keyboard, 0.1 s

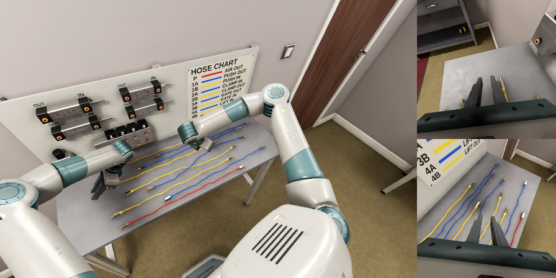R 49 747 603, 34 83 45, 80 -1 -59, 24. L -431 798 356, -56 77 -32, -44 5 89, 24. Base. Camera 868, 5 75 65, 100 -6 0

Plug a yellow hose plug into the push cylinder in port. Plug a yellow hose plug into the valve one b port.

R> d3 f12 w17 i1 e3 l1 L> a4 f3 w7 q1 j1
